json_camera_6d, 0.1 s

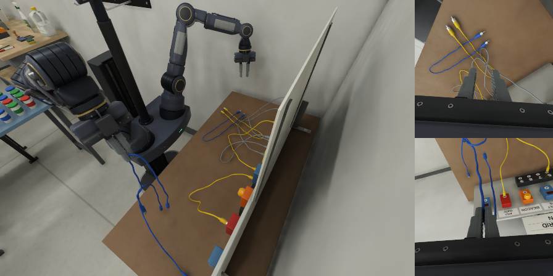R -195 42 458, 36 79 50, 66 -60 46, 3. L 214 -369 1087, 7 85 53, 100 -6 -3, 25. Base. Camera 1652, -6 -65 -76
{"right": {"position": [-0.195, 0.042, 0.458], "rotation": [-0.658, -0.168, 0.734, 0.661, -0.595, 0.457], "gripper": 0.003}, "left": {"position": [0.214, -0.369, 1.087], "rotation": [-0.009, -0.528, 0.849, 0.998, -0.062, -0.029], "gripper": 0.025}, "base": [0.000, 0.000, 0.000]}

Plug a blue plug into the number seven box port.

{"right": {"position": [-0.195, 0.042, 0.458], "rotation": [-0.659, -0.168, 0.734, 0.661, -0.595, 0.457], "gripper": 0.000}, "left": {"position": [0.214, -0.370, 1.087], "rotation": [-0.009, -0.528, 0.849, 0.998, -0.062, -0.028], "gripper": 0.025}, "base": [0.000, 0.000, 0.000]}
